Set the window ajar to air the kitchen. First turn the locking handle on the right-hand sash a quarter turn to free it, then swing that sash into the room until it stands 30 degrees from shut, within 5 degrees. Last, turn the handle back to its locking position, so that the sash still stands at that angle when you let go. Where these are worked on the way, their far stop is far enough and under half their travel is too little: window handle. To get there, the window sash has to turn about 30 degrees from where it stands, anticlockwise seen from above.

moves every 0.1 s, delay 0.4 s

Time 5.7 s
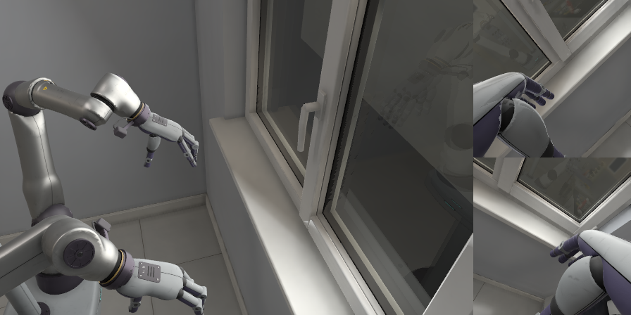C541 R465682349499600500599501512105t516488636i528615637m505616638r482616634 L453682453500600500401500489106t517512636i528385637m506384638r482384634

hold
R504499505503499500500t500506501i499494501m500494500r501494500
R510498512507499499500t500511501i499489501m500488500r501488500
R516497518512498498500t500511501i499487500m500488500r501488500
R521495523516497496500t500512500i499489500m500488500r501489500
R524493525517498495500t500511500i499490500m500488500r501489500
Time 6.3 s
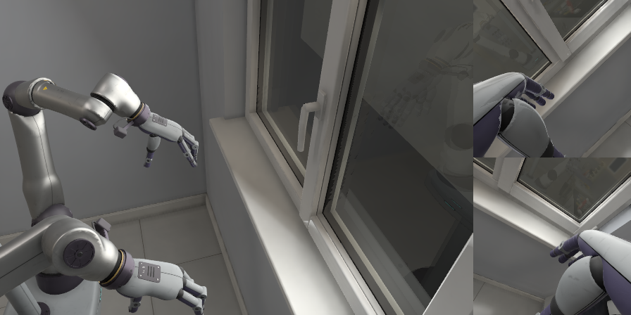C541 R465682349499600500599501512105t516488636i528615637m506616638r482616634 L453682453500600500401500489106t517512636i528385637m506384638r482384634

R525492526518498495500t500511500i499488500m500488500r501488500
R524490526518498495500t500512500i499489500m500488500r501489500
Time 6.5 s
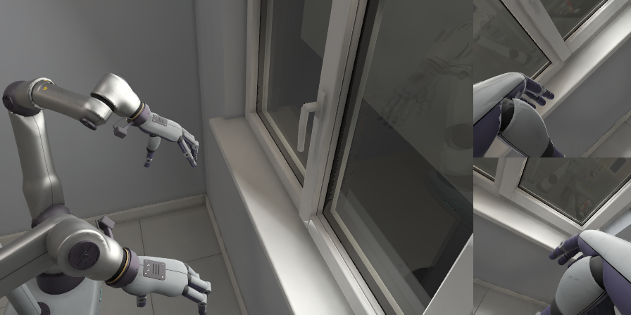C541 R467682352500600505599500513100t517493637i528609638m505611638r483610634 L453682453500600500401500489106t517512636i528385637m506384638r482384634

R523489526518498494500t500511500i499490500m500488500r501488500
R522488526518498493500t500510500i499489500m500488500r501488500
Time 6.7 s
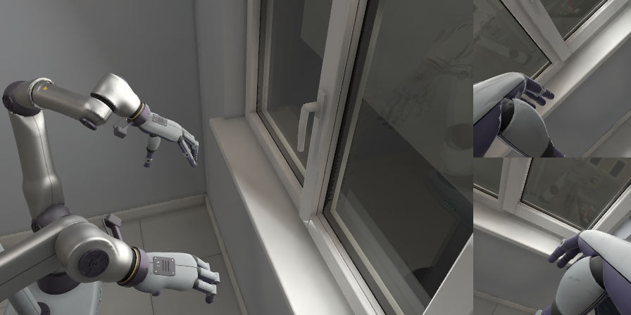C541 R473681359503598520599494515082t517502637i527600638m506601638r484602634 L453682453500600500401500489106t517512636i528385637m505384638r482384634

R520488525518499494500t500509500i500495500m500495500r500495500
R520487526518499494500t500502500i499494500m500496500r500495500
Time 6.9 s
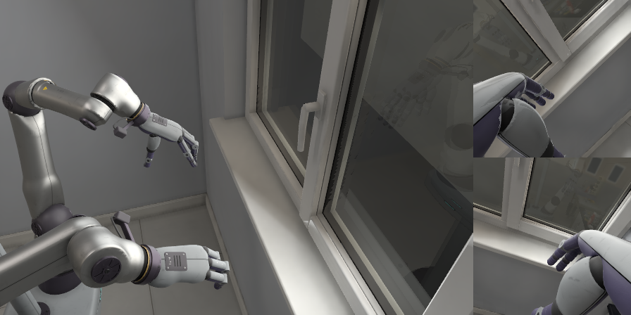C541 R478679365505594533598489515068t517509637i526593638m506593638r484594634 L453682453500600500401500489106t517512636i528385637m506384638r482384634

R519486526518500493500t500503500
R518486526518501493500i500496499
